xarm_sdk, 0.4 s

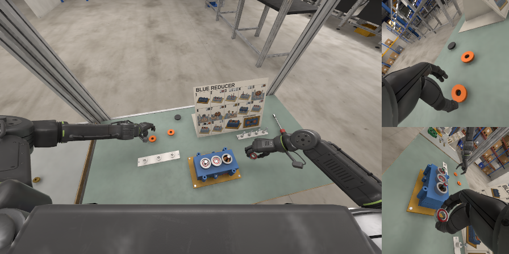R 339 -285 999, 0 0 -100, 26 96 0, 29, tips 12 18 105, 20 60 105, 5 60 105, -9 36 47, -18 35 43. L 498 235 917, 0 1 -100, -95 32 0, 56, tips 12 -5 104, 20 -73 105, 5 -74 105, -8 -34 56, -18 -33 50. Base. Head 0 56. Camera 124 -1 1549, 56 0 -83, 0 -100 0
right.set_servo_cartesian([339.5, -285.0, 999.5, -179.8, -0.2, 164.8])
right.set_gripper_position(306)
right.move_thumb(12.5, 18.2, 104.7)
right.move_index(19.7, 60.1, 105.2)
right.move_middle(5.2, 59.6, 105.1)
right.move_ring(-8.5, 35.6, 47.1)
right.move_little(-18.2, 35.1, 42.9)
left.set_servo_cartesian([498.3, 234.6, 917.2, 179.9, 0.3, -108.4])
left.set_gripper_position(587)
left.move_thumb(12.4, -5.2, 104.3)
left.move_index(19.9, -73.4, 105.2)
left.move_middle(5.1, -73.6, 105.1)
left.move_ring(-8.2, -33.7, 55.9)
left.move_little(-18.0, -33.0, 49.9)
base.move(0.0, 0.0, 0.0)
head.move(0.0, 55.9)

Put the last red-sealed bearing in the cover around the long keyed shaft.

right.set_servo_cartesian([338.2, -197.1, 1028.0, -180.1, -0.3, 184.5])
right.set_gripper_position(154)
right.move_thumb(12.9, 28.9, 102.8)
right.move_index(19.0, 54.3, 104.1)
right.move_middle(5.1, 54.8, 103.8)
right.move_ring(-8.6, 35.8, 46.8)
right.move_little(-17.7, 34.3, 43.5)
left.set_gripper_position(589)
left.move_thumb(12.5, -5.0, 104.3)
left.move_index(19.9, -73.6, 105.2)
left.move_middle(5.1, -73.7, 105.1)
left.move_ring(-8.2, -33.6, 56.3)
left.move_little(-17.8, -33.0, 49.9)
base.move(0.0, -0.1, 0.0)
head.move(-0.1, 55.9)
